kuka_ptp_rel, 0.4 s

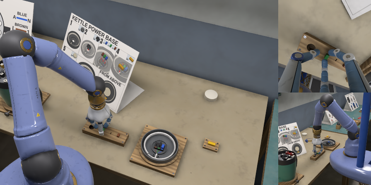R joints -49 37 -51 133 55 35 39, 391 25 40, 0 0 -100, 10 -100 0, 27, tips 0 -23 147, 17 10 147, -17 10 147. Torso joints 529. Base. Camera -231 -458 1117, 60 30 -74, 45 -89 1

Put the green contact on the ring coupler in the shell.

GRIP(22.3)
SET_index({index_x -1.4, index_y -1.5, index_z 0.0})
SET_middle({middle_x 2.5, middle_y -2.2, middle_z -0.4})
